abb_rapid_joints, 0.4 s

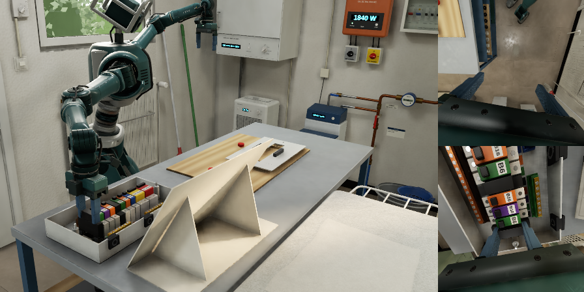R joints 103 117 -102 41 -94 85 -123, -13 -809 72, 0 -1 -100, 74 -68 0, 44. L joints 139 51 -114 81 -63 110 -117, 447 343 392, 0 0 -100, -57 82 0, 110. Torso joints 424. Base. Camera 156 -1805 624, 16 93 -34, 99 -16 4
T_ROB_R: MoveAbsJ [102.9,117.2,-102.2,41.3,-93.6,84.9,-122.6], vmax, fine, tool0;
T_ROB_R: g_MoveTo 43.9;
T_ROB_L: MoveAbsJ [139.0,51.5,-114.1,81.4,-63.0,109.7,-116.6], vmax, fine, tool0;
T_ROB_L: g_MoveTo 110.0;
Set_torso [423.8];
Set_base [0.0,0.0,0.0];

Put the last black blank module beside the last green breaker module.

T_ROB_R: MoveAbsJ [103.6,117.0,-103.3,40.7,-93.4,84.4,-122.8], vmax, fine, tool0;
T_ROB_R: g_MoveTo 32.3;
